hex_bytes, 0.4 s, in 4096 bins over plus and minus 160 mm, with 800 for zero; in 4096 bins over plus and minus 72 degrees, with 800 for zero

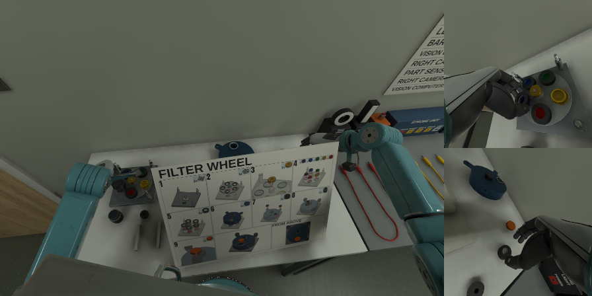R 306 564 395, 0 100 0, -59 0 81, 44, tips 15 17 124, 24 76 125, 6 76 125. L -327 573 302, 0 100 0, 58 0 -81, 27, tips 15 -26 124, 24 -68 125, 6 -68 125. Base. Head 10 52. Camera 619, 0 79 61, 100 0 0

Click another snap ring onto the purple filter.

8008008008008008008AB8008008008008008008008008008017FB861800800800E037E87F180A8008008008047F980C800800800800800
